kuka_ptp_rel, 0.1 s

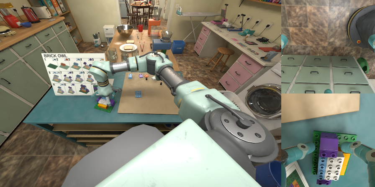R joints 82 20 -92 88 -125 98 109, 522 -55 913, -2 6 -100, -31 95 7, 104, tips 0 -34 147, 29 17 147, -98 57 126. L joints 104 80 -85 117 -128 133 -100, 359 429 1095, 0 0 -100, 0 -100 0, 142, tips 0 82 147, 71 -41 147, -71 -41 147. Torso joints 404. Base. Head -32 50. Camera 91 -38 1434, 54 -34 -77, -53 -85 0

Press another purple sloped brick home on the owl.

R: PTP_REL {A1 0.53, A2 -0.09, A3 -0.09, A4 0.45, A5 -0.33, A6 0.63, A7 1.04}
R: GRIP(104.0)
